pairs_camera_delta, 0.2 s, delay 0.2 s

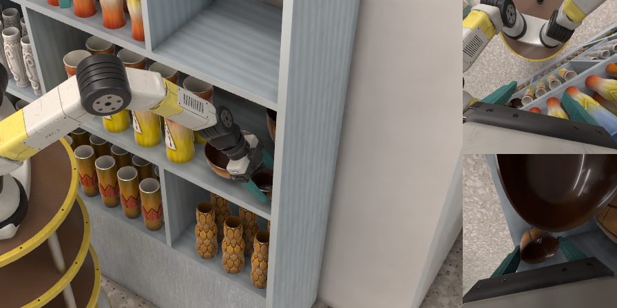R 99 79 1885, 54 60 59, 35 -80 49, 85. L -391 -386 1637, 0 71 70, -20 -69 70, 110. Camera 2254, 0 -71 -70

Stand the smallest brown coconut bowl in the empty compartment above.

R: position x=-9 y=-3 z=-14 rotation rx=+0.0 ry=+0.0 rz=-0.1 grip=-6 | L: position x=+0 y=+0 z=+0 rotation rx=+0.0 ry=+0.1 rz=-0.1
